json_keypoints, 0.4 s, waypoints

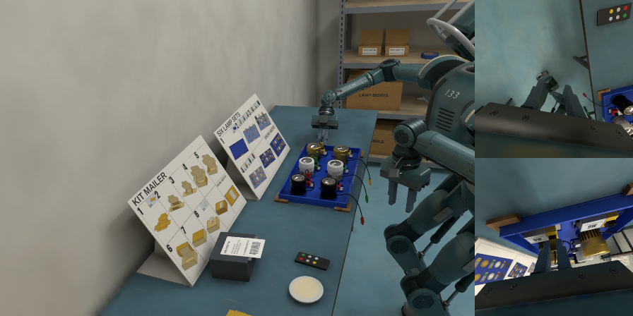R 474 -293 854, 17 67 -73, -97 25 1, 12. L 310 335 979, 0 0 -100, 70 -71 0, 39. Base. Camera 576 1215 1605, 16 -87 -47, -99 -13 -10
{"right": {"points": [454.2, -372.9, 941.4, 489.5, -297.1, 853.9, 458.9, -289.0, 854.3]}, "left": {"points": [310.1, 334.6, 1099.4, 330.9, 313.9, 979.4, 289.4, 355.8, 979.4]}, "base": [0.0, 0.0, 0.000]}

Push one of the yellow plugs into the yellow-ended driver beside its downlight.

{"right": {"points": [454.3, -372.6, 938.8, 496.4, -298.5, 851.3, 452.3, -286.9, 851.8]}, "left": {"points": [310.2, 334.5, 1099.2, 331.0, 313.7, 979.2, 289.4, 355.6, 979.2]}}
